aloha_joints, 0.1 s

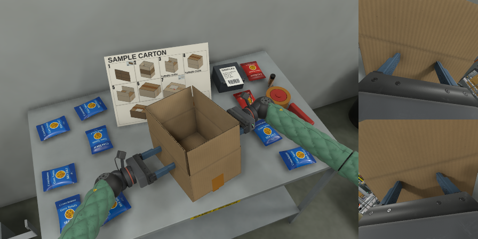R joints 29 19 -32 71 -60 77 -75, 797 -26 160, -14 99 0, 95 14 -29, 90. L joints 45 50 -77 83 -5 52 -106, 764 203 162, 14 -99 0, -95 -14 30, 90. Torso joints 862. Base. Camera 240 385 1110, 55 -25 -80, -39 -92 2
[0.785, 0.876, -1.336, 1.442, -0.085, 0.903, -1.842, 0.82, 0.504, 0.327, -0.555, 1.233, -1.044, 1.340, -1.312, 0.82, 0.862, 0.000, 0.000, 0.000]

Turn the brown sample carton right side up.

[0.746, 0.845, -1.294, 1.405, -0.117, 0.921, -1.983, 0.82, 0.497, 0.308, -0.544, 1.203, -1.067, 1.353, -1.476, 0.82, 0.862, 0.000, 0.000, 0.000]
